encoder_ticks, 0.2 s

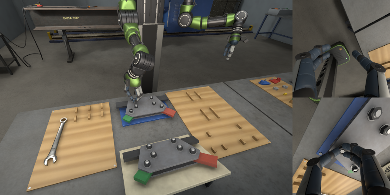R joints 0 15 65 -26 -104 -44, 517 -269 51, 10 2 -99, 72 69 8, 4, tips 0 -11 143, 12 10 144, -12 10 144. L joints 52 -6 108 40 -97 101, 349 451 164, -1 0 -100, 83 -56 0, 55, tips 0 37 146, 12 -35 146, -12 -36 146. Torso joints 843. Base. Camera 1085 -386 537, -73 24 -63, 29 96 4
2053,2218,2789,1748,869,1547,4,0,-11,143,12,10,144,-12,10,144,2642,1983,3277,2505,939,3193,55,0,37,146,12,-35,146,-12,-36,146,843,0,0,2048

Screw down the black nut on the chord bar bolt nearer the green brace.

2094,2262,2730,1952,772,1903,0,0,11,132,12,-5,138,-12,-6,137,2642,1984,3276,2505,940,3193,55,0,37,146,12,-35,146,-12,-36,146,843,0,0,2048
